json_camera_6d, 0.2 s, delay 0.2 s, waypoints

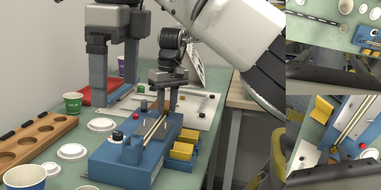R 71 40 1000, -3 95 32, -89 12 -44, 29. L -40 -13 499, -4 95 32, 31 -29 90, 110. Base. Camera 1261, 4 -95 -32
{"right": {"position": [0.071, 0.040, 1.000], "rotation": [0.457, 0.301, -0.837, -0.889, 0.120, -0.442], "gripper": 0.029}, "left": {"position": [-0.040, -0.013, 0.499], "rotation": [-0.950, -0.136, 0.281, 0.309, -0.294, 0.905], "gripper": 0.110}, "base": [0.000, 0.000, 0.000]}

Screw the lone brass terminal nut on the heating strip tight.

{"right": {"position": [0.070, 0.040, 0.999], "rotation": [0.440, 0.309, -0.843, -0.897, 0.109, -0.428], "gripper": 0.019}, "left": {"position": [-0.039, -0.014, 0.499], "rotation": [-0.950, -0.136, 0.281, 0.309, -0.294, 0.905], "gripper": 0.110}, "base": [0.000, 0.000, 0.000]}
